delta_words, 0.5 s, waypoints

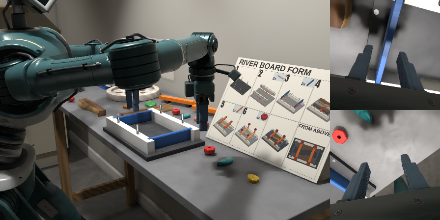R 92 314 905, 0 100 0, 4 0 -100, 50. L -129 372 1272, 0 100 0, 54 0 -84, 40. Base. Camera 456, -1 29 96, 100 2 0

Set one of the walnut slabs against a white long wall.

L right 12 up 20 away 61 tipaway 0 open 29
